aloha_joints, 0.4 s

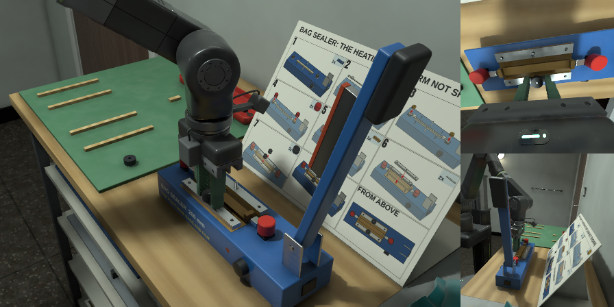R joints -74 46 78 0 56 162, 273 506 78, 0 0 -100, 100 4 0, 31. Torso joints 472. Base. Camera 816 198 571, -70 45 -55, 53 85 1
[-1.290, 0.804, 1.367, 0.000, 0.973, 2.819, 0.28, 0.472, 0.000, 0.000, 0.000]

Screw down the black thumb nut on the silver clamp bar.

[-1.290, 0.803, 1.367, 0.002, 0.973, 2.191, 0.28, 0.472, 0.000, 0.000, 0.000]
